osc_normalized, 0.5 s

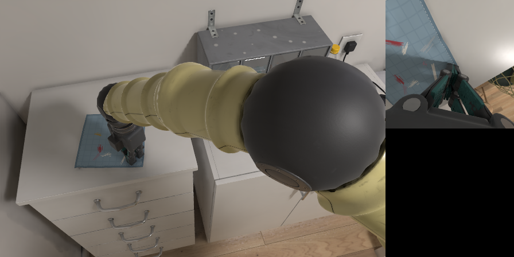R 859 -192 168, 0 1 -100, -99 14 0, 0. Camera 478 69 892, 33 -48 -81, -84 -54 -1

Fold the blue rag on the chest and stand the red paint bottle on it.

[0.110, 0.061, 0.406, -0.007, -0.006, 0.181, 0.33]
